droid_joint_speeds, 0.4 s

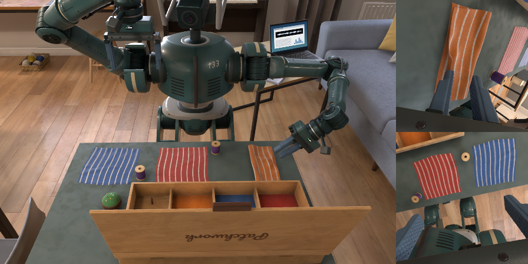R joints 144 38 -92 95 -41 115 -112, 312 -163 392, 0 0 -100, 0 -100 0, 110. L joints 113 101 -121 122 -53 71 -168, 298 290 54, 0 -73 -69, 0 -69 73, 23. Torso joints 256. Base. Camera 1060 -9 746, -79 1 -62, 2 100 0

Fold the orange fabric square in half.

[0.00, 0.00, 0.00, 0.00, 0.00, 0.00, 0.00, 0.00, 0.06, -0.13, 0.32, 0.25, -0.33, 0.19, 0.63, 0.74, 0.000, 0.000, 0.000, 0.000]
